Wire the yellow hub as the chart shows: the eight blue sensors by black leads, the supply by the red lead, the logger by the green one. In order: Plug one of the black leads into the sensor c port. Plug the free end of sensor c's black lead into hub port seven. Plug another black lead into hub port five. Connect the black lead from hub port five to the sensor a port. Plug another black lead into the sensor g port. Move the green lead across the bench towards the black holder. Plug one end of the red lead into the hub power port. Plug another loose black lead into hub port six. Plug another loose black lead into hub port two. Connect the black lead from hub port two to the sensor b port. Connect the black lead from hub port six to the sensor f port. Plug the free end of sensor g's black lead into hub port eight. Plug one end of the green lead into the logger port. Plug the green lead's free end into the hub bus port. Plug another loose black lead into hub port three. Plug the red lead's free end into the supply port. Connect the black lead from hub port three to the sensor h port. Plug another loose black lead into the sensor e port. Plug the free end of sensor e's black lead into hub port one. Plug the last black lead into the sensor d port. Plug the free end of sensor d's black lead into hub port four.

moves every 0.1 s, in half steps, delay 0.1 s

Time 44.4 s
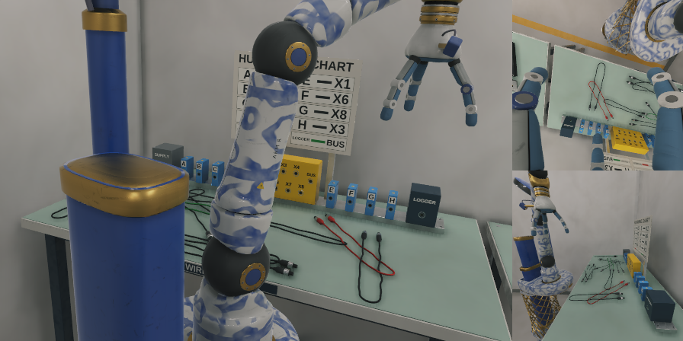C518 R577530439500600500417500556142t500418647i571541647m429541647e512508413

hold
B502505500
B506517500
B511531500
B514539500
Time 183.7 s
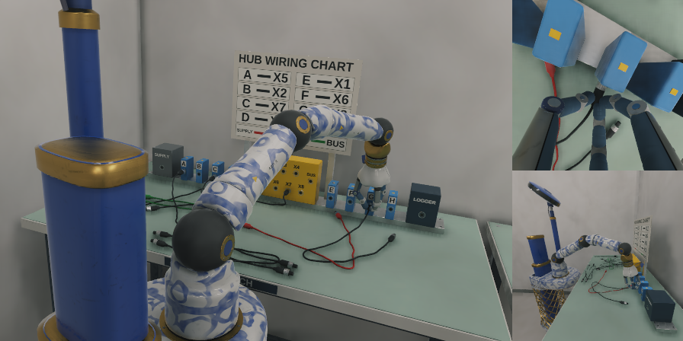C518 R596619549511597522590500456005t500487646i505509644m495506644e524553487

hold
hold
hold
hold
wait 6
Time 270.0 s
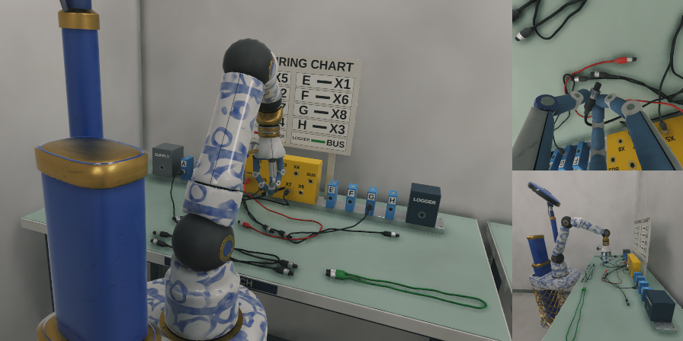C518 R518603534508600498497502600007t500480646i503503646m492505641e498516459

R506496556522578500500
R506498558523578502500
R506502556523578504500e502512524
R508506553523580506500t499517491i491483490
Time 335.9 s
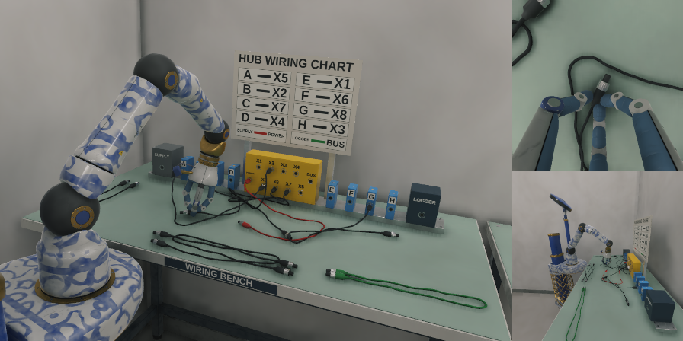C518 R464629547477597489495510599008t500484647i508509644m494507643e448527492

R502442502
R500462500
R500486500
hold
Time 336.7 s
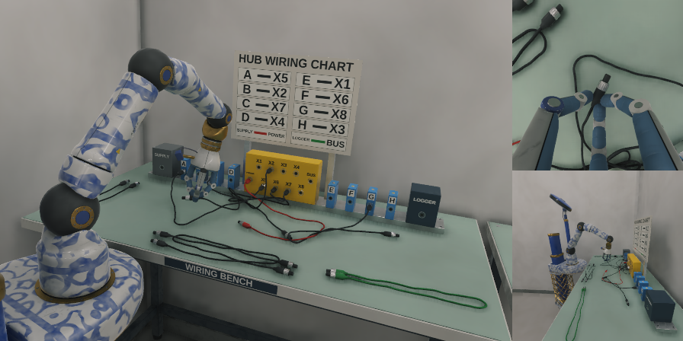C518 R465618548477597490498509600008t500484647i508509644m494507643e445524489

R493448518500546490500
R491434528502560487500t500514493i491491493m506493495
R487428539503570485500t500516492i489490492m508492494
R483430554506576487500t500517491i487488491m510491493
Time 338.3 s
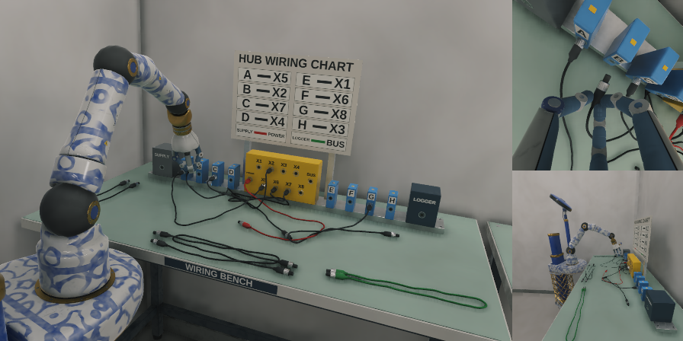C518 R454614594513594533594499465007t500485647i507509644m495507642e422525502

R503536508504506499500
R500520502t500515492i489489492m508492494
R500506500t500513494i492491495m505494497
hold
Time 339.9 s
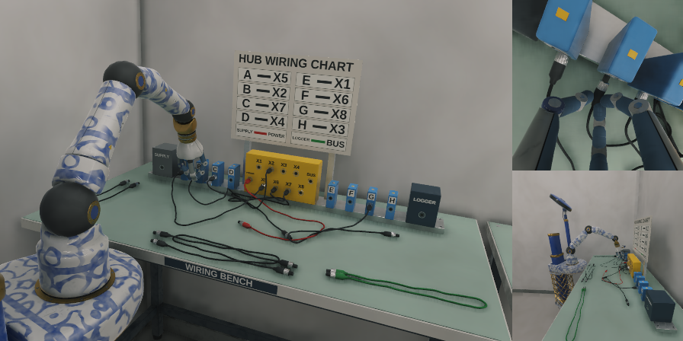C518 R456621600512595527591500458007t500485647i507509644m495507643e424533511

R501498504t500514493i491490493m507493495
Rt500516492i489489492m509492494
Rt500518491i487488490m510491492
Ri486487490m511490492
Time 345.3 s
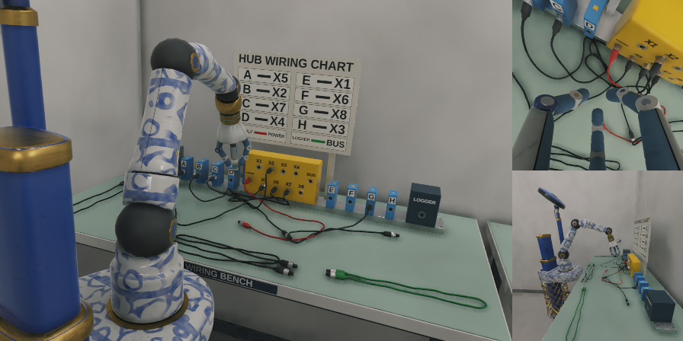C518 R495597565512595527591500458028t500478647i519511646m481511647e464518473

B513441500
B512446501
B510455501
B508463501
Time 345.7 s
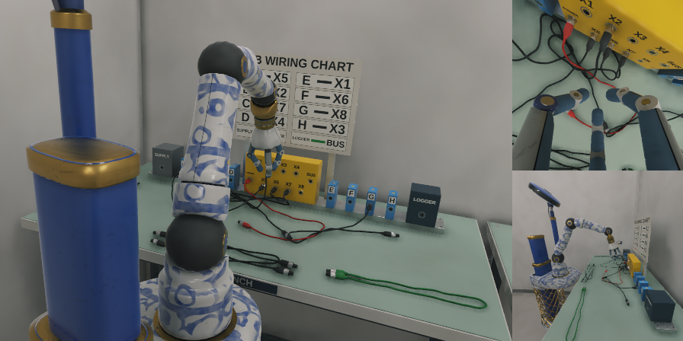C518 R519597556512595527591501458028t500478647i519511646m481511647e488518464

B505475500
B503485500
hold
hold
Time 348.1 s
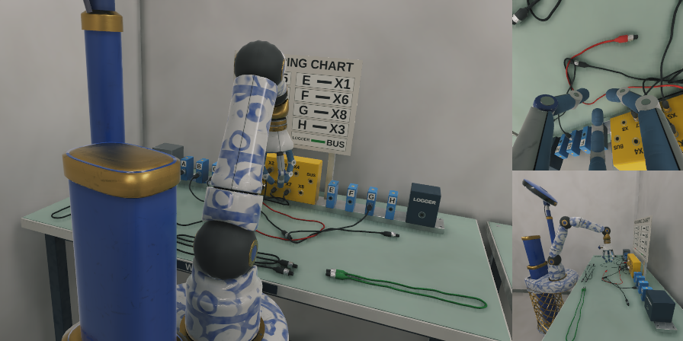C518 R524599534513599501479502598028t500478647i519511646m481511647e504516456

R497528492478412502500
R497528494478412504500
R497528496477412506500
R499530496477412508500
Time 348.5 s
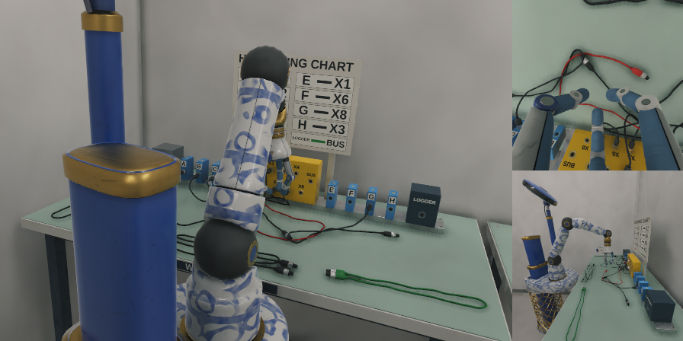C518 R523605532513599493425514565028t500478647i519511646m481511647e507519460

R499530496477412510500
R498528498478412512500
R500528500478412514500
R500530500480414516500
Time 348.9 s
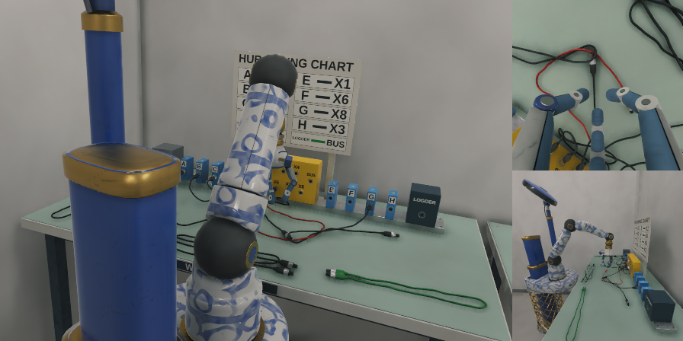C518 R523611531513598485401514504028t500478647i519511646m481511647e512523465

R500526498482428513500
R498522500486444511500
R498524500493470507500
R500526500498490502500
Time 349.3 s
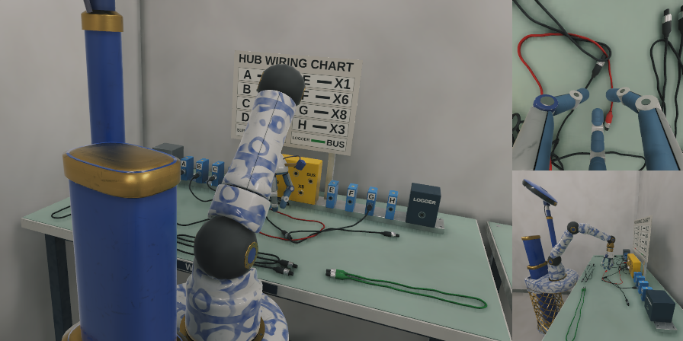C518 R523617531513597478414500450028t500478647i519511646m481511647e517528470

R500516498
hold
hold
hold
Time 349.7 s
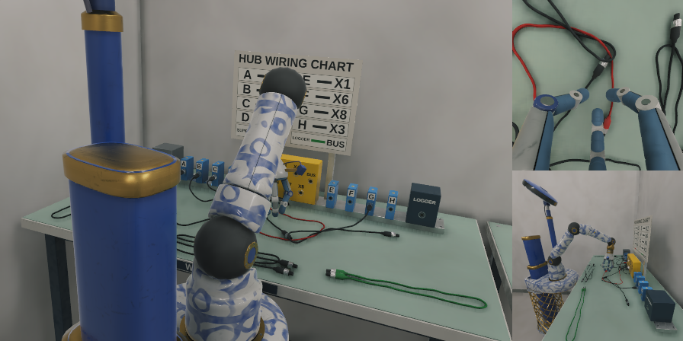C518 R523620531513597478414500448028t500478647i519511646m481511647e517528470

hold
R509508492500504500500
R517520483500506500500
R524534475500510500500
R528544473500514500500
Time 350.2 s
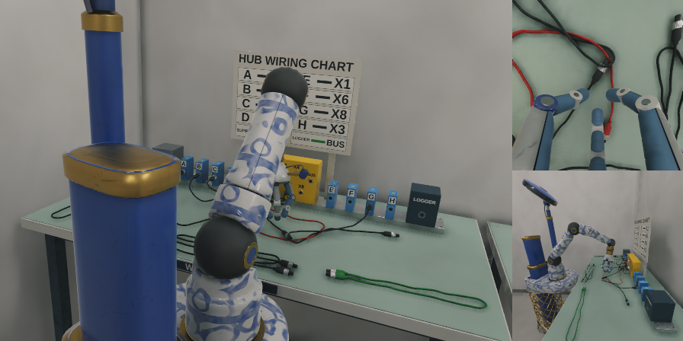C518 R525623529513597478413500451028t500478647i519511646m481511647e518528470

R522542478
R512532486500504500500
R503520493
R502514498
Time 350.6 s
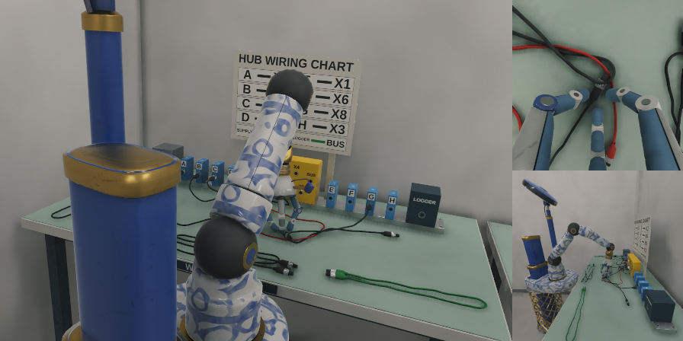C518 R529631525511597477410500456028t500478647i519511646m481511647e520529470

hold
hold
hold
R502506498504500497500t500505500i497497500m503498500
R502508498505500493500
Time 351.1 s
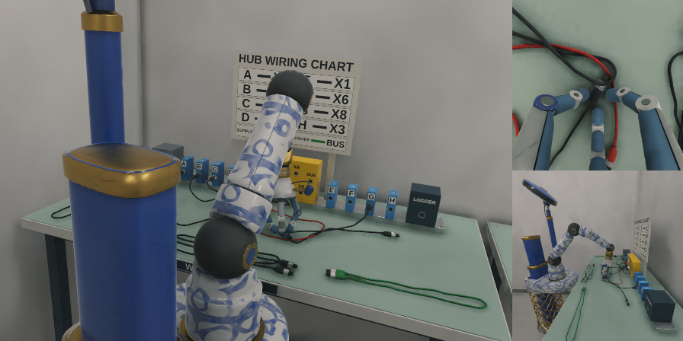C518 R529632525511597477410500456027t500478647i519511646m482511646e520530470

R500510498506500491500t500505500i496497500m502498501
R500510498506500491500t500505500i496498500m501499502
R500508498505500493500t500500499i500501500m500499502
R500508498503500495500t500502499i499499499m496501502
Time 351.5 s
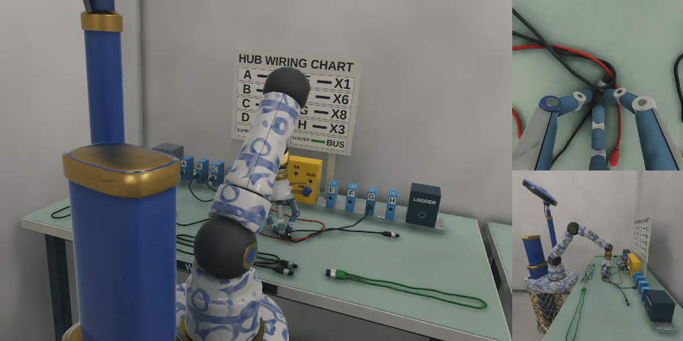C518 R529633525516597482410507456017t500483647i515509647m489508644e518528469

R502510498t500508496i492494495m503497498
R502508498500500498500t500514494i484490491m509494495
Rt500518492i481488489m513491492
Rt500516492m513491492
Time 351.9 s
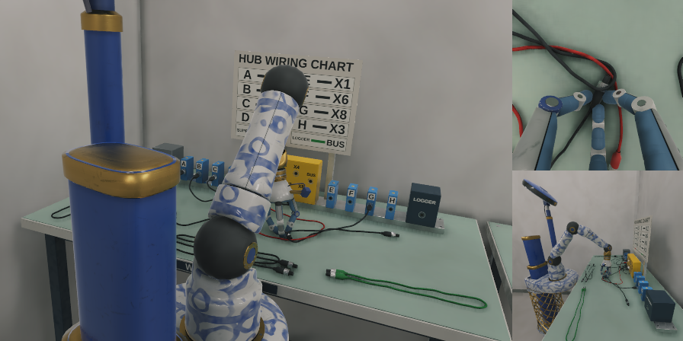C518 R529633525519597483410510457012t500484646i512508645m491507643e517527468

Rt500516492
hold
R500502498
R500496500
R494494513
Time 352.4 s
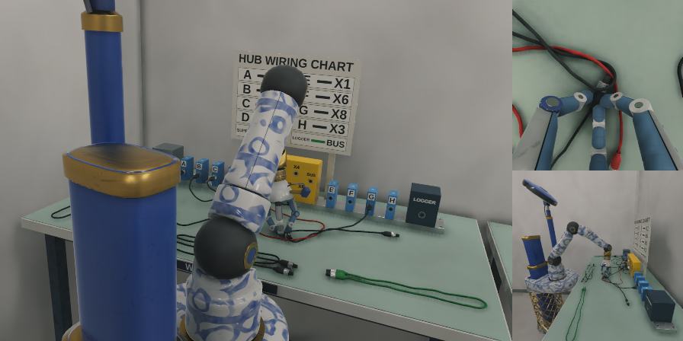C518 R529633525519597483411510457008t500484646i507508643m493506643e517527468

R487492527t500514493i491491493m508493494
R482490536t500512495i493492496m505494497
R482486536
R487474527i493492495
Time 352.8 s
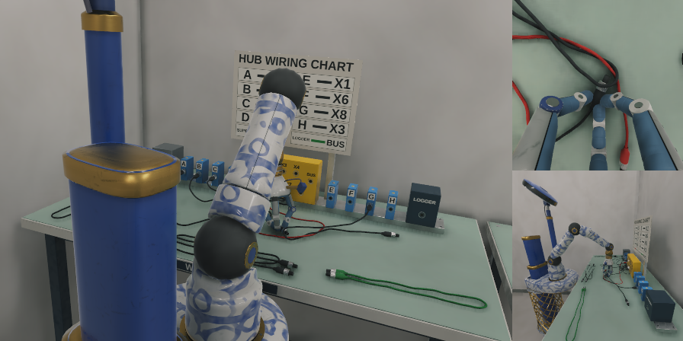C518 R526631531519597483410510457008t500484646i507508644m493507643e517529471

R491460518m506494496
R497446509
R498444502
R500462500
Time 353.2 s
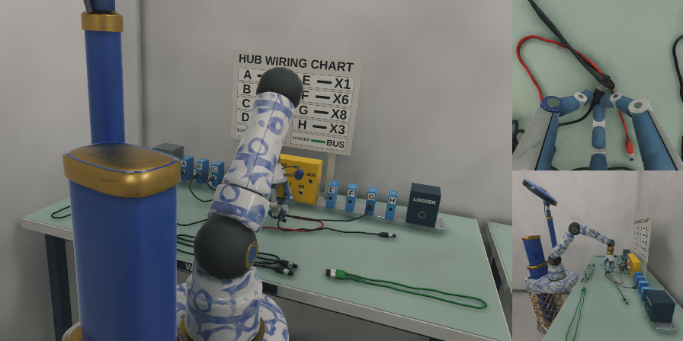C518 R525622534519597483411510456008t500484647i507508644m493507643e515528471

R502484500
hold
hold
hold
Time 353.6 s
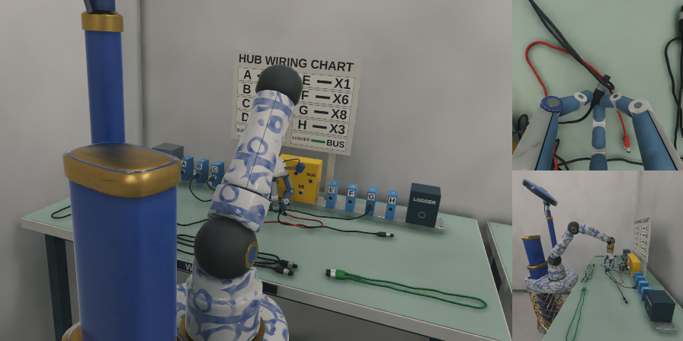C518 R525619534519597483411510456008t500484647i507508644m493507643e515527470

hold
hold
hold
hold
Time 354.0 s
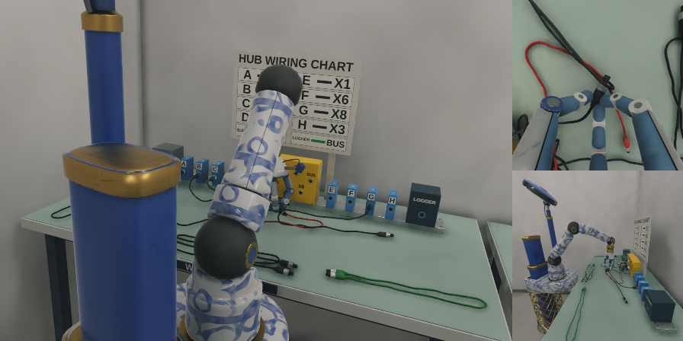C518 R525619534519597483411510456008t500484647i507508644m493507643e515527470

R498500500502508500500
R498498500506516499500
R500498500508526499500
R500498500510532498500
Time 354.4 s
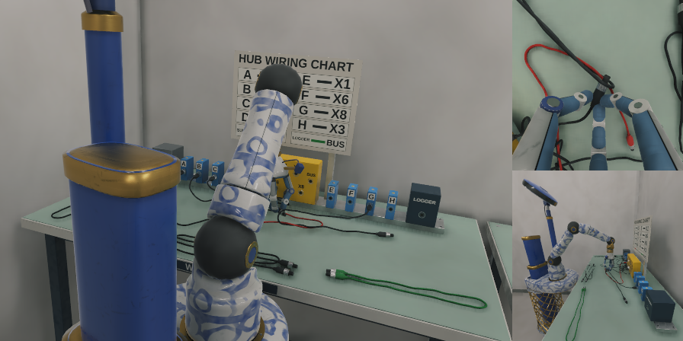C518 R525619534518597484406512466008t500484647i507508644m493507643e514526469

R500498500510536498500
R498498498510538498500
R498498500510538498500t500513494
R498498500508536499500
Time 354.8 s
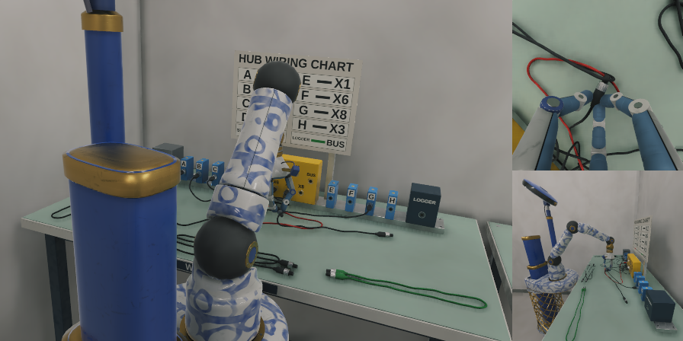C518 R524619534516598487402514490008t500484647i507508644m493507643e513525468

R500498500508536499500
R500498500508536501500
R498498500510538500500t500514494i492491494m508493495
R500498500508538501500t500515493i490490493m510492494
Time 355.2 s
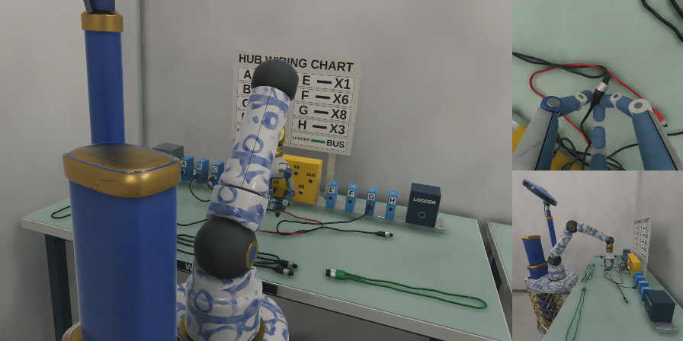C518 R524618534513599489403515517008t500484647i507508644m493507643e512524467

R500498500508538501500t500517492i488489491m511491492
R500498500508536501500t500518491i486488490m512490491
R498498498508536501500m512490491
R498498500506536501500t500515492i489489492m509491493
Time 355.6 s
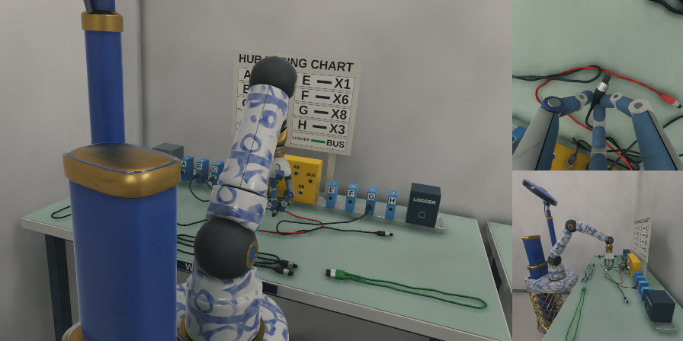C518 R524618534510599493411513544007t500485647i507509644m494507643e511523465

R500498500506538501500t500513494i492491495m507493496
R500498500506538501500
R498496498506536501500t500515493i490490493m509492494
R498498500507536503500t500514494i492490494m507493495
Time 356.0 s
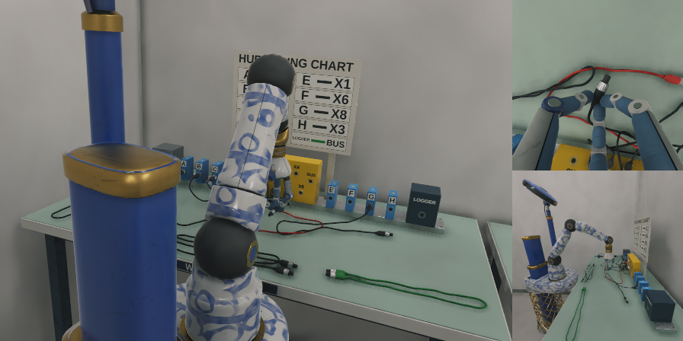C518 R523618534508600495429509569008t500485647i507509645m494507644e510522464

R500498500507538503500
R500498500507538503500i491490494m508492495
R500498500507536503500t500514493
R500498500505536503500
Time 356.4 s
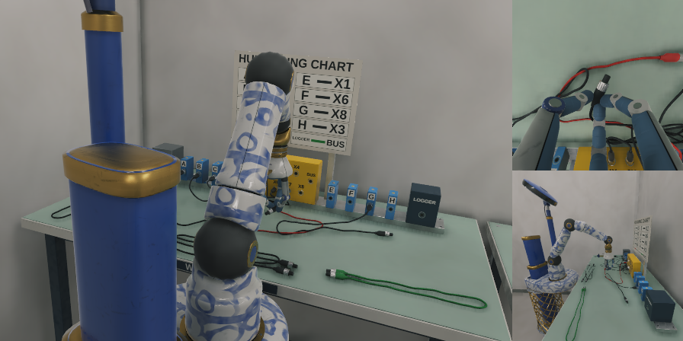C518 R523618534505600499450504587008t500485647i507509645m494507644e509521463

R500498498505538503500
R498498500505538503500
R500498500505538503500
R500498500505538503500
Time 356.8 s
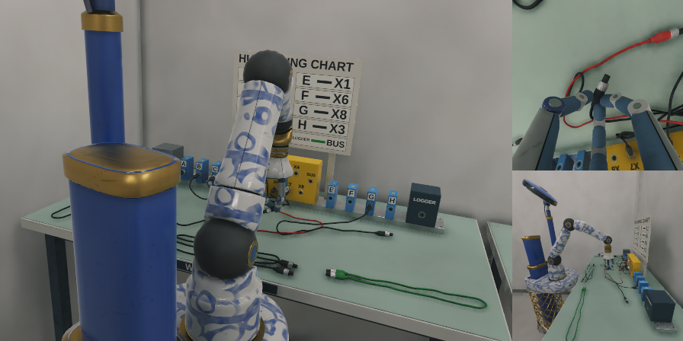C518 R523617535503600501472500596008t500485647i507508645m494507644e508520462

R500498498505538505500
R498498498505538505500
R500498500503536506500
R500498500503536506500
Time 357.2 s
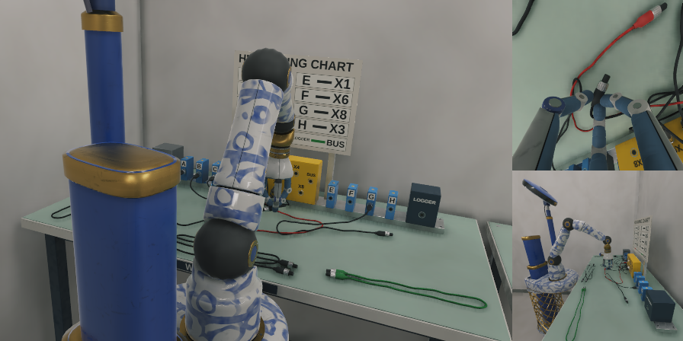C518 R523617535500600504500496600008t500485647i507508645m494507644e508519461

R500498500503538506500
R498498500503538506500
R500498500503538506500
R500498500503538506500
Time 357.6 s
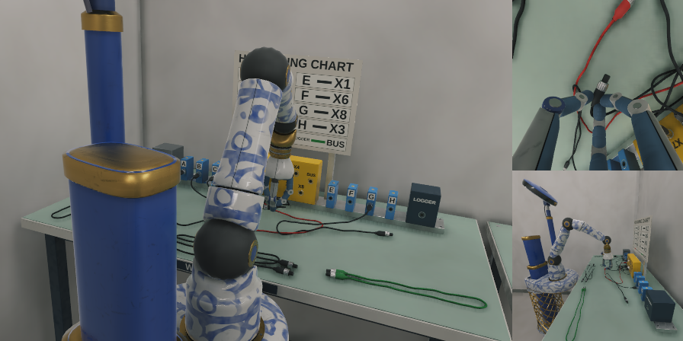C518 R522617535497600506527495596008t500485647i507508645m494507644e507519460

R500498498503536506500
R498498498503536508500
R498498500501536508500
R500498500501538508500
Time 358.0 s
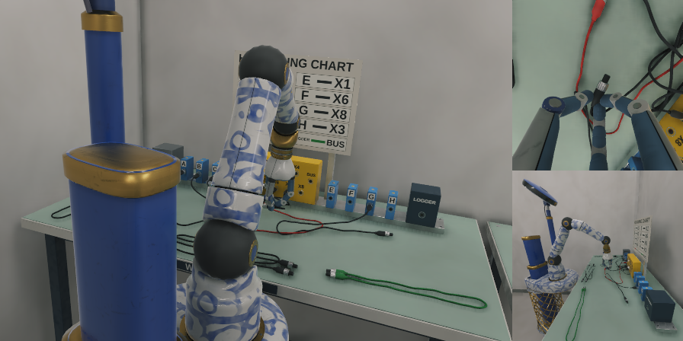C518 R522616535495599510552495585008t500485647i507508645m494507644e506518459

R500498500501538506500
R500498500501538508500
R500498500501538508500
R500500500499538508500
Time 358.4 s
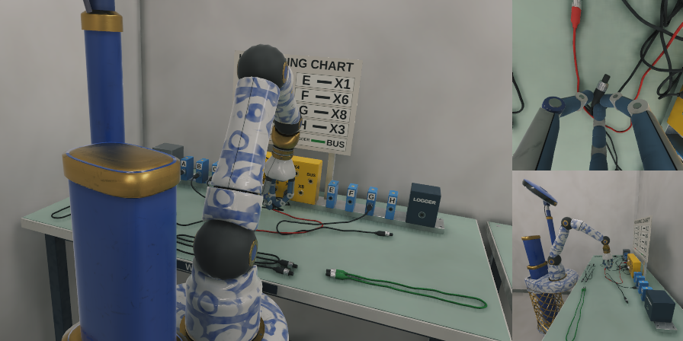C518 R522616535492599513576498565008t500485647i507508645m494507644e505518458

R498498498499536508500
R498498500499536508500
R500498498501536508500
R500498500500536510500
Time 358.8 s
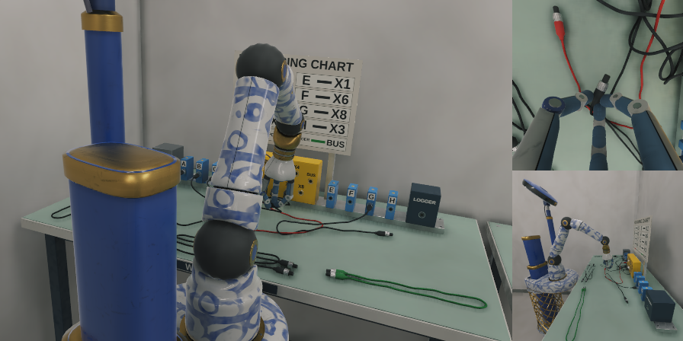C518 R522616535490598515589502546008t500485647i507508645m494507644e505517458

R500498500500536510500
R500498500500536510500
R500498498500538510500
R500498498498538511500
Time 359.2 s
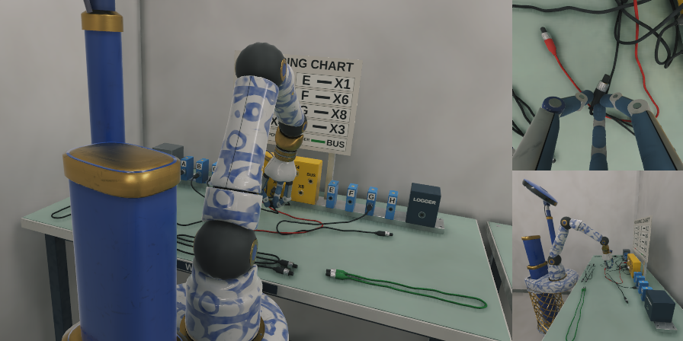C518 R521616535487598518597509521008t500485647i507508645m494507644e505517457

R498498500498536511500
R498498500498536511500
R498498500498536511500
R500500500498536511500
